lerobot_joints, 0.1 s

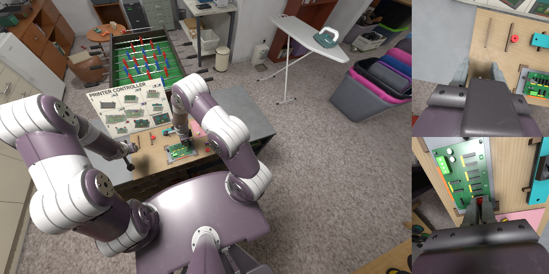R joints -23 46 13 102 0 18 113, 422 -37 58, 1 0 -100, 100 -1 1, 14. L joints 10 21 28 122 -1 -21 -9, 438 255 132, 48 8 -87, 3 -100 -8, 49. Torso joints 825. Base. Camera 6 -21 804, 48 -17 -86, -33 -94 0
{"right_j1.pos": -22.8, "right_j2.pos": 46.5, "right_j3.pos": 13.0, "right_j4.pos": 101.9, "right_j5.pos": -0.2, "right_j6.pos": 18.0, "right_j7.pos": 113.3, "right_grip.pos": 14, "left_j1.pos": 10.1, "left_j2.pos": 21.4, "left_j3.pos": 28.4, "left_j4.pos": 122.3, "left_j5.pos": -0.8, "left_j6.pos": -21.2, "left_j7.pos": -8.8, "left_grip.pos": 53, "t1.pos": 824.8, "forward.pos": 0.0, "left.pos": 0.0, "turn_left.pos": 0.0}

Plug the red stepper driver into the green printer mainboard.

{"right_j1.pos": -22.8, "right_j2.pos": 46.5, "right_j3.pos": 13.1, "right_j4.pos": 101.9, "right_j5.pos": 0.1, "right_j6.pos": 17.9, "right_j7.pos": 113.1, "right_grip.pos": 0, "left_j1.pos": 10.1, "left_j2.pos": 21.5, "left_j3.pos": 28.4, "left_j4.pos": 122.3, "left_j5.pos": -0.8, "left_j6.pos": -21.3, "left_j7.pos": -8.8, "left_grip.pos": 53, "t1.pos": 824.9, "forward.pos": 0.0, "left.pos": -0.1, "turn_left.pos": 0.0}
